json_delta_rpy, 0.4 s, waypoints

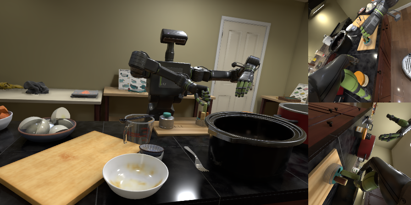R 465 92 121, 89 -11 -44, 12 99 0, 6, tips 15 31 125, 15 60 126, 6 44 67, -10 41 60, -21 40 55. L 378 358 171, 0 0 -100, -64 77 0, 96, tips 15 12 123, 21 -106 124, 4 -106 125, -13 -107 122, -28 -104 102. Base. Camera 1348 -400 325, -95 23 -22, 21 97 8

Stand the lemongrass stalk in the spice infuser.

{"right": {"position": {"x": -0.6, "y": -0.5, "z": -18.4}, "rotation": {"roll": -0.1, "pitch": -0.2, "yaw": 0.0}, "grip": 0.00, "thumb": {"thumb_x": -0.2, "thumb_y": 6.1, "thumb_z": -2.1}, "index": {"index_x": 0.4, "index_y": -5.2, "index_z": -1.4}, "middle": {"middle_x": -0.1, "middle_y": -0.1, "middle_z": -0.2}, "ring": {"ring_x": -0.1, "ring_y": 0.2, "ring_z": -0.2}, "little": {"little_x": 0.3, "little_y": 0.0, "little_z": 0.0}}, "left": {"position": {"x": -0.2, "y": -0.1, "z": 0.1}}, "base": {"forward": 0.0, "left": -0.1, "turn_left": 0.0}}
